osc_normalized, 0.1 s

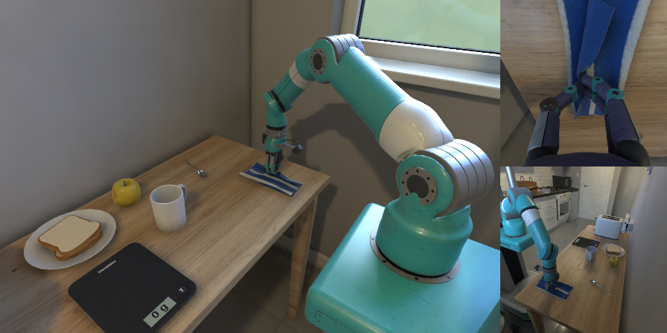R 493 -214 27, 0 0 -100, -2 100 0, 0, tips 0 -6 122, 10 3 123, -10 3 124. Camera 58 492 564, 51 -67 -54, -80 -60 0

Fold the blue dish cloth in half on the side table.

[0.000, 0.000, 0.000, 0.000, 0.000, 0.000, 1.00, 0.000, 0.000, 0.000, 0.000, 0.000, 0.000, 0.000, 0.000, 0.000]
